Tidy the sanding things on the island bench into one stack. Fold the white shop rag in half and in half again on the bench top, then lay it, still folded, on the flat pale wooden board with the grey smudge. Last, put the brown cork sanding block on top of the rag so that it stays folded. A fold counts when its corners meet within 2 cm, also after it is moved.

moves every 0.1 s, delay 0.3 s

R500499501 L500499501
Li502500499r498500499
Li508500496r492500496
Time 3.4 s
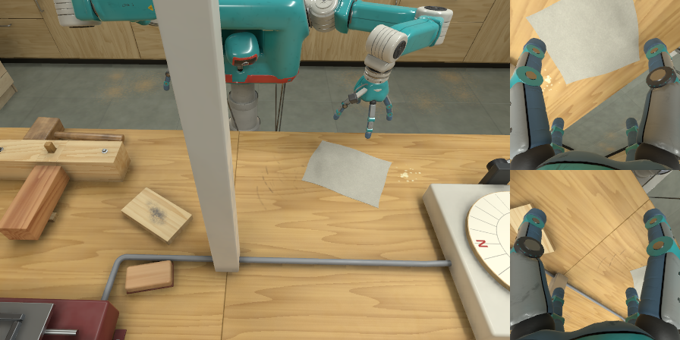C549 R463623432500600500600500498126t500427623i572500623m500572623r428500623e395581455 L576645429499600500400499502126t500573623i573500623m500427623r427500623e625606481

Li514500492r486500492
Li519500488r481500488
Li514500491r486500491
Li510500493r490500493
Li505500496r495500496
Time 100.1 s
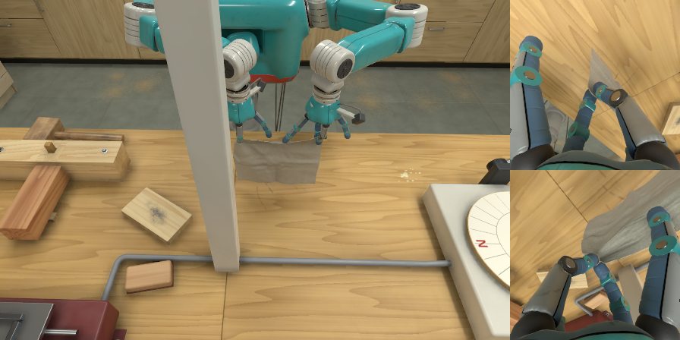C549 R493641405500600500511500401000t500495623i575500622m500507623r416500618e435590449 L541641404500600500512499401000t500506626i576500622m500495628r415500618e594593453

hold
hold
hold
hold
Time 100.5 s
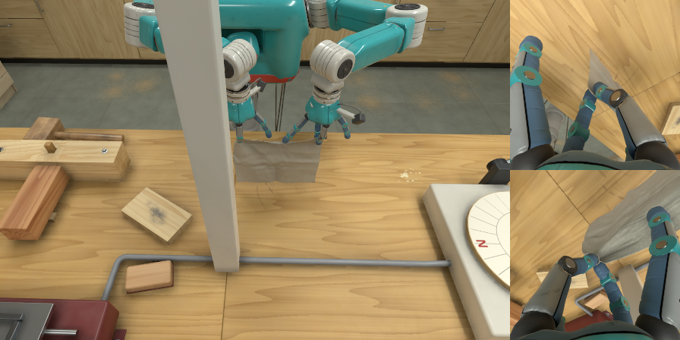C549 R493641405500600500511500401000t500495623i575500622m500507623r416500618e435590449 L541641404500600500512500401000t500506626i576500622m500495628r415500618e594593453

hold
hold
hold
hold
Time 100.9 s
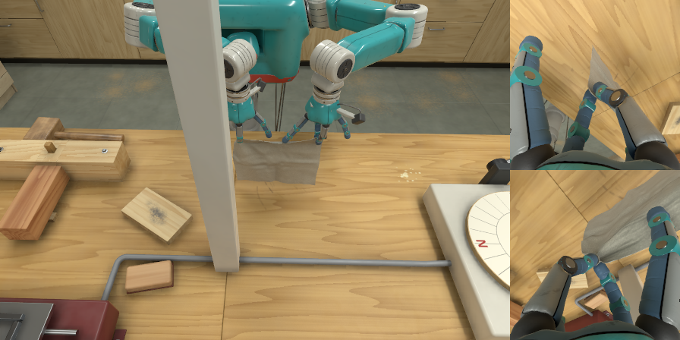C549 R493641405500600500511500401000t500495623i575500622m500507623r416500618e435590449 L541641404500600500512500401000t500506626i576500622m500495628r415500618e594593453

hold
hold
hold
hold
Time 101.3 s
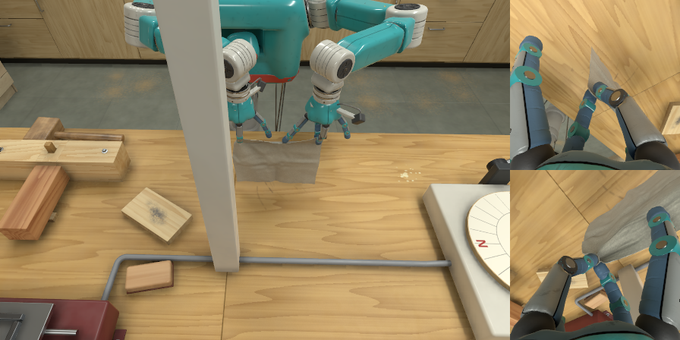C549 R492641405500600500511500401000t500495623i575500622m500507623r416500618e435590449 L541641404500600499512499401000t500506626i576500622m500495628r415500618e594593453

hold
hold
hold
hold
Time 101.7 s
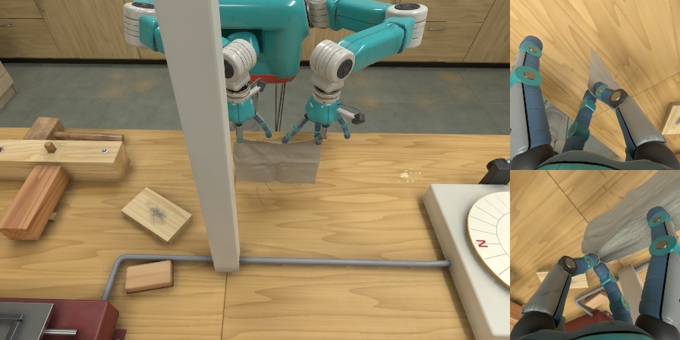C549 R492641405500600500511500401000t500495623i575500622m500507623r416500618e435590449 L541641404500600500512500401000t500506626i576500622m500495628r415500618e594593453

hold
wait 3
R500505504e497499500 L500505504
R500512507e494501499 L500512507
R501518513 L500519513
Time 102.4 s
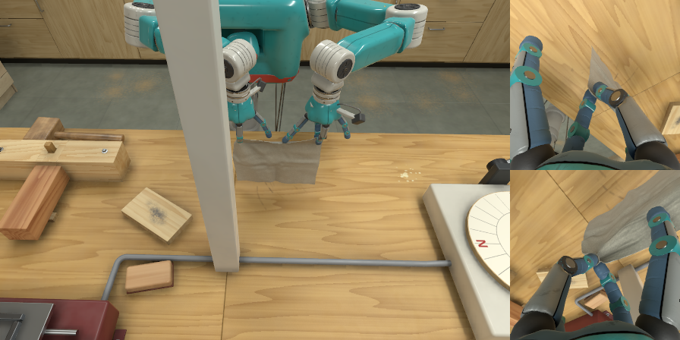C549 R493641405500600500511500401000t500495623i575500622m500507623r416500618e435590449 L541641404500600500512500401000t500506626i576500622m500495628r415500618e594593453

R501523519 L500523519
R500525525 L499524526
R500525530 L500523530
R501524532 L500524532
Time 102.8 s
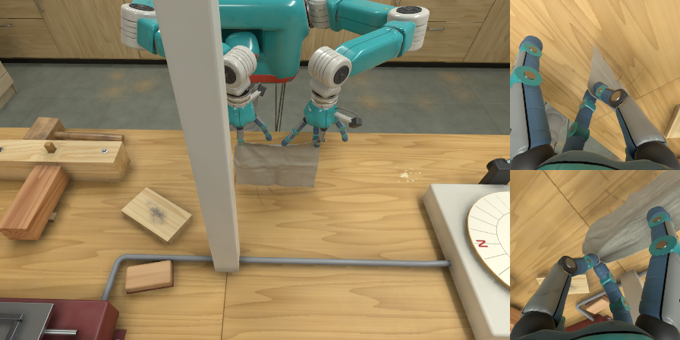C549 R493648409500600500511500401000t500495623i575500622m500507623r416500618e433591449 L541648407500600500512500401000t500506626i576500622m500495628r415500618e596595454

R500524532e491504498 L501524532
R500525532e494502499 L500524532
R500525531e495504499 L500525532
R500525531e498509498 L500525531
